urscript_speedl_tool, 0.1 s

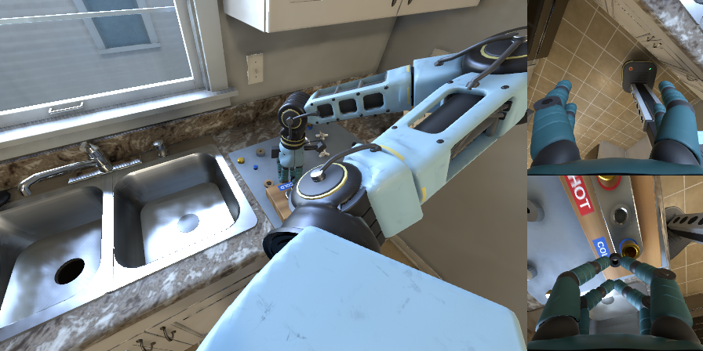R 72 452 411, 0 100 2, 12 2 -99, 11, tips 19 -13 130, 19 14 130, -19 4 128, -19 -7 129. L -412 238 -230, 0 100 0, 45 0 89, 112, tips 19 66 131, 19 -66 131, -19 -66 131, -19 66 131. Base. Head -63 47. Camera 567, 0 73 68, 100 0 0

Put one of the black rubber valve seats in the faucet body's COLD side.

speedl(in_tool([-0.006, 0.013, 0.002, -0.01, 0.02, 0.03]), a=5) # right
rq_move(255) # right
set_thumb([0.000, 0.000, 0.000]) # right
set_index([0.000, 0.000, 0.000]) # right
set_middle([0.000, 0.000, 0.000]) # right
set_ring([0.000, 0.000, 0.000]) # right
speedl(in_tool([0.000, 0.000, 0.000, 0.00, 0.00, 0.00]), a=5) # left
rq_move(0) # left
set_thumb([0.000, 0.000, 0.000]) # left
set_index([0.000, 0.000, 0.000]) # left
set_middle([0.000, 0.000, 0.000]) # left
set_ring([0.000, 0.000, 0.000]) # left
set_base([0.000, 0.000, 0.00])
set_head([0.00, 0.00])
